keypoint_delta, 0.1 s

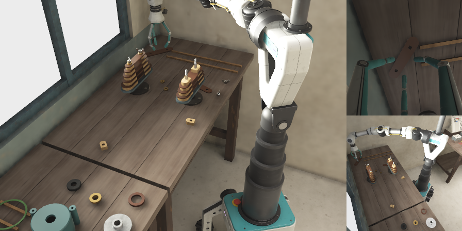R -108 1006 1864, 2 100 -4, 42 -4 -91, 64, tips 0 -38 199, 33 19 199, -33 19 199. Base. Camera 1051, -2 63 78, 100 3 0

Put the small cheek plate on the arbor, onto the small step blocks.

R505511495494497510498502502t500500500i500500500m500500500 B500500500
